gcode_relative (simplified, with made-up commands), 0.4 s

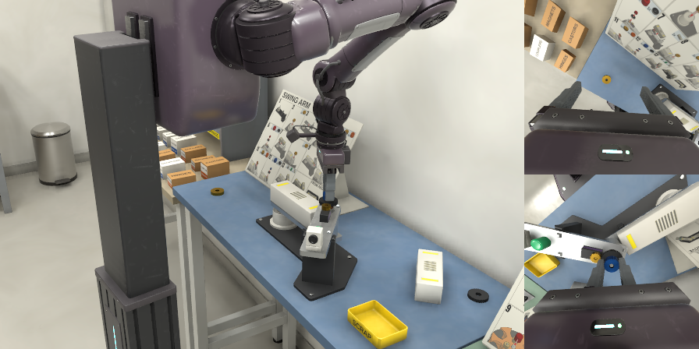R 364 -59 184, 0 0 -100, 54 84 0, 26. L 426 447 252, -1 0 -100, 40 -92 0, 110. Base. Camera -475 -977 772, 53 75 -40, 82 -58 -1

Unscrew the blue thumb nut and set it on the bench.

T1 G91 G1 X0.0 Y0.0 Z0.0 A-0.1 B0.0 C2.5 S38.0
